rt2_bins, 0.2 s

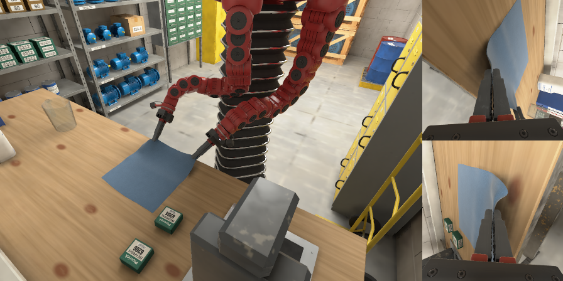R 126 -538 948, 60 -47 -65, -49 42 -76, 2. L 282 -376 949, 18 -78 -60, 16 -57 80, 2. Camera 976 -476 1583, -77 19 -62, 22 98 2

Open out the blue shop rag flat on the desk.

0 127 134 116 124 125 128 245 125 133 116 130 126 130 245
